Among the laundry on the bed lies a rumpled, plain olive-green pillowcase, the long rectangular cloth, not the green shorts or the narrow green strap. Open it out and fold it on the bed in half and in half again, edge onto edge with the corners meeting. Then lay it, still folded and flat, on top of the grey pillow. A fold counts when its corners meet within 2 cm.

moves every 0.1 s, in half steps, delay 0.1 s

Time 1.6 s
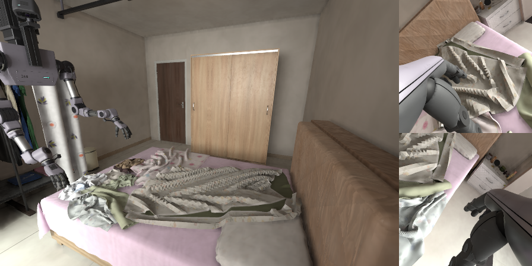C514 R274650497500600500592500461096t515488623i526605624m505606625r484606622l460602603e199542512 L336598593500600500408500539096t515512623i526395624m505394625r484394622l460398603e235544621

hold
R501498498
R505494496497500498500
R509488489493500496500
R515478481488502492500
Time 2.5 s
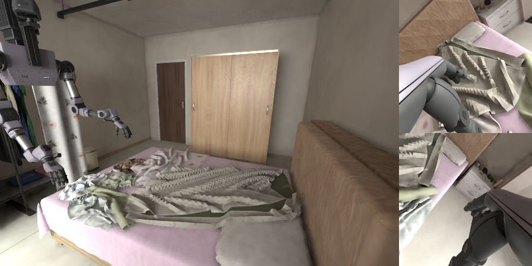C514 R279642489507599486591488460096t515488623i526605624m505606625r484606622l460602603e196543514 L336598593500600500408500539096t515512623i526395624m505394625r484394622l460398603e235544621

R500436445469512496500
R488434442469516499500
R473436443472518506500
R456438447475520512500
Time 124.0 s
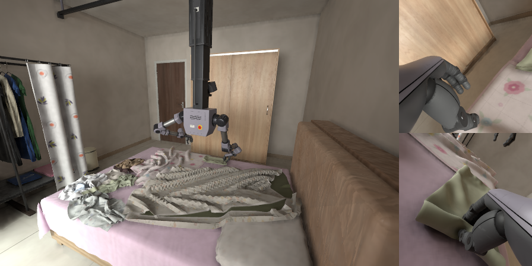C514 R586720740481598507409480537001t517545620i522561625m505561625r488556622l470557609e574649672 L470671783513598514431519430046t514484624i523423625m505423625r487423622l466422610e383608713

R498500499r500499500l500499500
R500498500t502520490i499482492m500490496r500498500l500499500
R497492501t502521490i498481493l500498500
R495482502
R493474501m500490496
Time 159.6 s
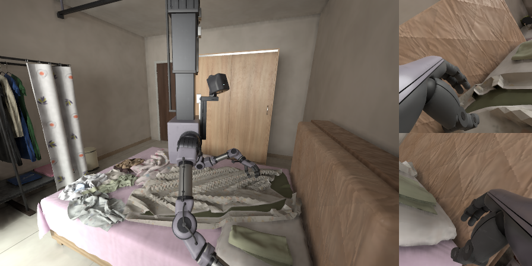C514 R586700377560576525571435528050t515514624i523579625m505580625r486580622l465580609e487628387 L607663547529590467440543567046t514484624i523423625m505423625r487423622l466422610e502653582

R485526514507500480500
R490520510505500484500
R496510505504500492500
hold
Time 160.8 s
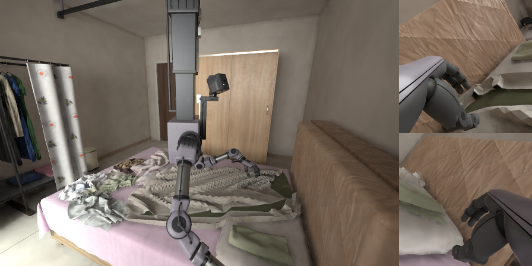C514 R580696384558577528568436535045t515518624i523578625m505578625r487577622l466577609e482627386 L606664547528590467440543567046t514484624i523423625m505423625r487423622l466422610e503653582

R480442540486482528500i500495500m500495500
R479448548485480526500t500504500i500495500m500495500r500495500l501496500
R477456557485480524500t500504500i500495500m500495500r500495500l501496500
R475470571486480518500t500504500i500495500m500495500r500496500l501495500
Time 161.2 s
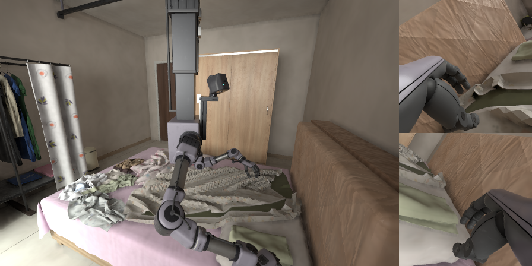C514 R574684395535590524573457553032t515523625i523570625m505570625r487569622l467571609e475604372 L607664547529590467440543567046t514484624i523423625m505423625r487423622l466422610e503653582

R476482585486480515500t500504500i500495500m500495500r500496500l501495500
R481492589487480512500t500505500i500496500m500496500r500497500l501496500
R484496586488482511500t500507498i500496499m500498499
R486500585488484511500t500501500i500499500m500499500
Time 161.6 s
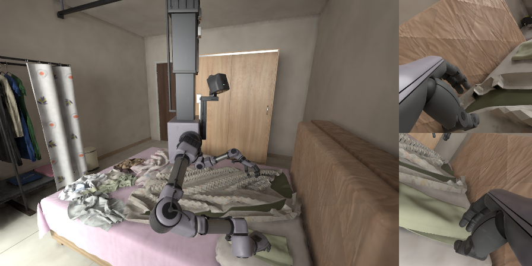C514 R569681411524595520568469566022t515528625i522565625m505565625r488566622l468566609e472604372 L607664547529590467440543567046t514484624i523423625m505423625r487423622l466422610e503653582

R484500592486482511500t500502500i500498500m500497500r500497500l501497500
R482500593484482512500t500502501i500496501m500496501r500495500l501496500
R482500593484480512500t500504500i500496500m500496500
R481500589485480514500t500504500i500495500m500496500r500496500l501496500
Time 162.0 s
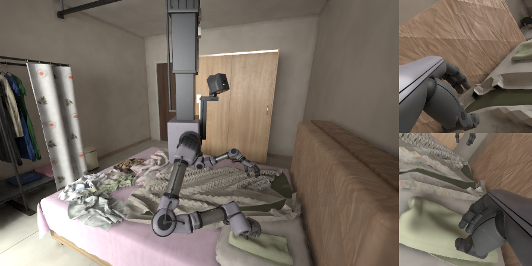C514 R565681430513598512561482577016t515531624i522562626m505562626r488562622l469563609e466626388 L607664547529590467440543567046t514484624i523423625m505423625r487423622l466422610e502653582

R482500586487482512500t500505498i500496498m500498499
R482504586487480512500t501513496i499492498m500496499r500497500l501496500
R481512582487480512500t500501500i500498500m500498500
R482520576488480511500t500499502m500498501l500499500
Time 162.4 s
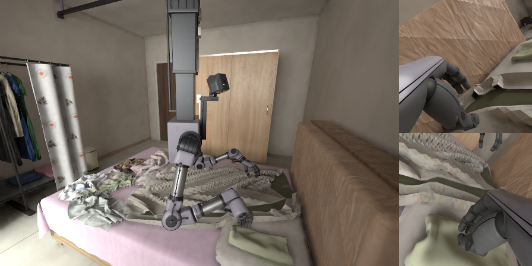C514 R560682448504600504551495586000t516541622i521555624m505558625r488558622l470558610e469649421 L607664547529590468440543567046t514484624i523423625m505423625r487423622l466422610e502653582

R485534561492484506500t500502500i500499500m500499500
R488544544497486502500t500497501i500501501m500499500
R487546530500488500500t500499501
R490536520500490500500
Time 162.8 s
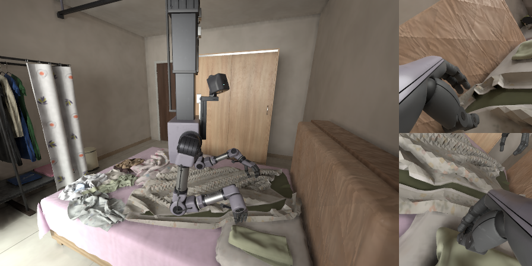C514 R557689460500600500541500591003t515538624i521556625m505556625r488557622l470558610e473655451 L607663547529590467440543567046t514484624i523423625m505423625r487423622l466422610e502653582

R496518511
hold
R502500499
hold
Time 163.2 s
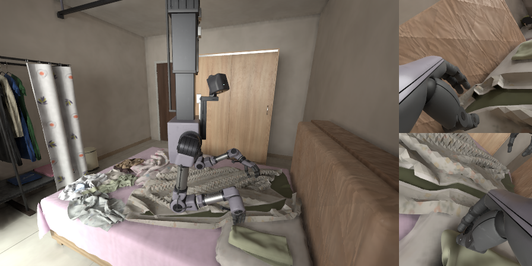C514 R556693462500600500538500592004t515538625i521557626m505556625r488557622l470558610e473654456 L607663547529590467440543567046t514484624i523423625m505423625r487423622l466422610e502653582

hold
hold
R501504502504500499500
R503510500509500496500
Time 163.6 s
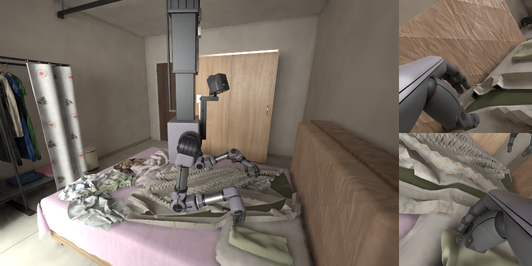C514 R556693462500600500538500592004t515538625i521557626m505556625r488557622l470558610e473654455 L607663547529590467440543567046t514484624i523423625m505423625r487423622l466422610e502653582

R502512499511500494500
R500512500512502496500
R500512500512502496500
R501512502511500494500
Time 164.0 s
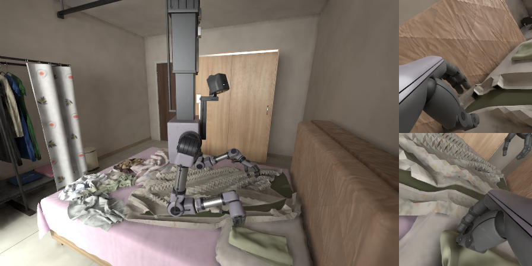C514 R557695462503600508539492592004t515538625i521557626m505556625r488557622l470558610e471654449 L607664547529590467440543567046t514484624i523423625m505423625r487423622l466422610e502653582

R501510502509500496500
R500510500
R500512500
R500512500
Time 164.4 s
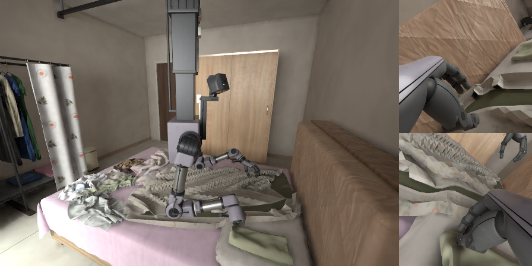C514 R557698462505599513539486591004t515538625i521557626m505556625r488557622l470558610e469654444 L607664547529590467440543567046t514484624i523423625m505423625r487423622l466422610e502653582

R500510500
R500512500
R500512500
R500512500
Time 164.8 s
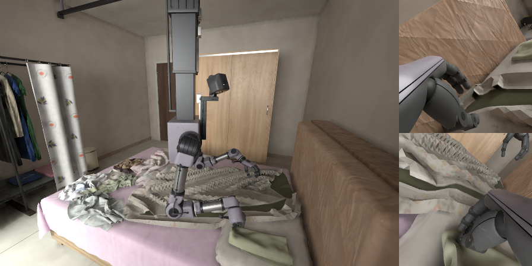C514 R557700463505599513539486591004t515538625i521557626m505556625r488557622l470558610e469654444 L607664547529590467440543567046t514484624i523423625m505423625r487423622l466422610e502653582

R500512500
R500512500
R500512500
R501510502
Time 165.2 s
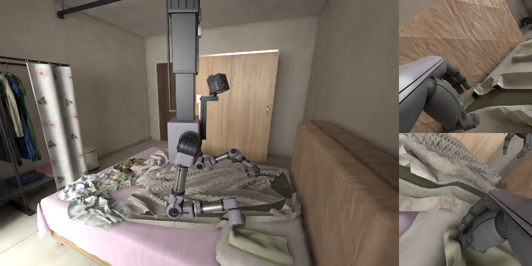C514 R557703463505599513539486591004t515538625i521557626m505556625r488557622l470558610e469654445 L607664547529590467440543567046t514484624i523423625m505423625r487423622l466422610e502653582

R501510502
R500512500
R500512500
R500500500
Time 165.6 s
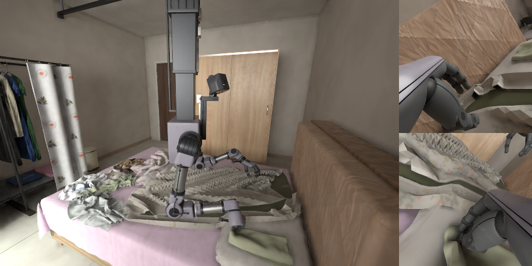C514 R557705463505599513538486591003t515538625i521557626m505556625r488557622l470558610e469654445 L607663547529590467440543567046t514484624i523423625m505423625r487423622l466422610e502653582

Rt499499500
Rt499498500
hold
hold
hold
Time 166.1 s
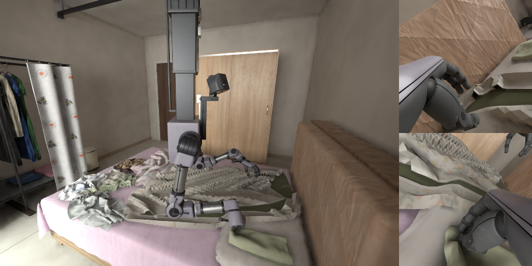C514 R557705463505599513539486591004t515538624i521557626m505556625r488557622l470558610e469654445 L607664547529590467440543567046t514484624i523423625m505423625r487423622l466422610e502653582

R501500502
R503500508
R506500515
R510502523
R511502524
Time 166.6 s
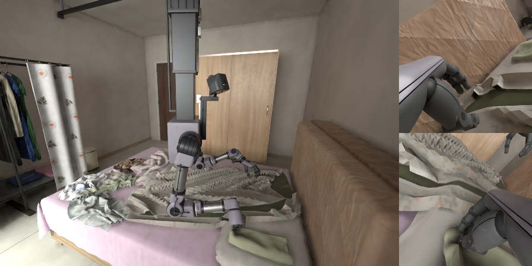C514 R558705464505599513539486591005t515536625i521557626m505556625r488557622l470558610e470654447 L607664546529590467440543567046t514484624i523423625m505423625r487423622l466422610e502653582

R511500524
R508498521
R505488514t500501499
R501476502
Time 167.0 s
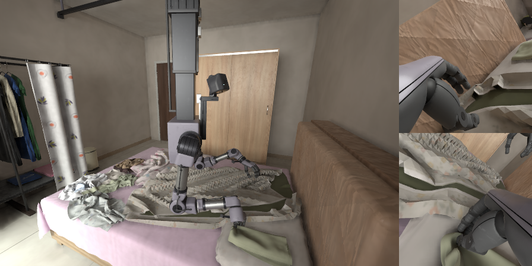C514 R560704469505599513539486591005t514536625i521557626m505556625r488557622l470558610e473654454 L607664547529590467440543567046t514484624i523423625m505423625r487423622l466422610e502653582

R497464490t501501500
R492456476
R481464454
R472476436
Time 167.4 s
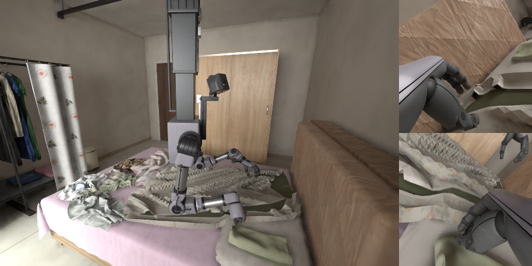C514 R559696466506599513539486591004t515537624i521557626m505556625r488557622l470558610e472654452 L607663547529590467440543567046t514484624i523423625m505423625r487423622l466422610e502653582

R468486434
R474494445
R487500470
hold
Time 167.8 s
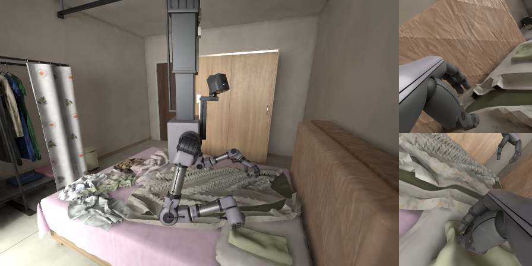C514 R553694453505599513538486591004t515537624i521557626m505556625r488557622l470558610e465650430 L607664546528590467440543567046t514484624i523423625m505423625r487423622l466422610e503653582

hold
R500500503
hold
hold
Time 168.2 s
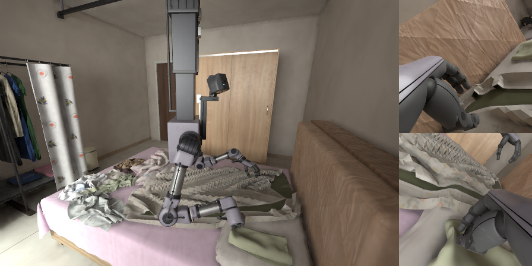C514 R553694453505599513539486591004t515537624i521557626m505556625r488557622l470558610e464649427 L607664547529590467440543567046t514484624i523423625m505423625r487423622l466422610e502653582

hold
R500500497
R498500481t500496500i500504499m500504500r500503500l499503500
R497500462t500498500i500501499m500502500r500501500l500501500
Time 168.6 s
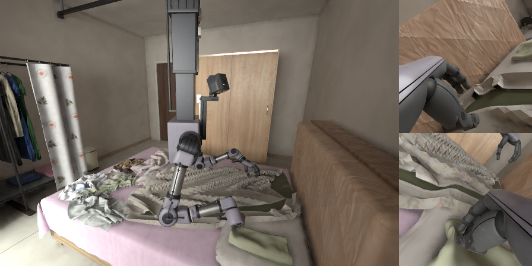C514 R553694453505599513539486591004t515537624i521557626m505556625r488557622l470558610e464649427 L607663547529590467440543567046t514484624i523423625m505423625r487423622l466422610e502653582

R496498451t500496500i500504500m500504500r500504500l499504500
R495498446t500498500i500502500m500502500r500502500l500502500
R495500449t500495500i500505500m500505500r500505500l499505500
R496500451t500499500i500502500m500501500r500501500l500501500
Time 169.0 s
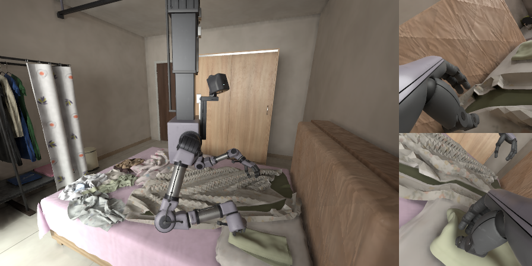C514 R552693443505599513539486591012t515533624i522560625m505561625r488561622l469562610e463643412 L607664547529590467440543567046t514484624i523423625m505423625r487423622l466422610e502653582

R495498454t500496500i500504500m500504500r500504500l499504500
R495498456t500494500i501506500m500506500r499506500l499506500
R497500472t500490500i501509500m500509500r499510500l498508500
Rt500490500i501509500m500509500r499509500l498508500
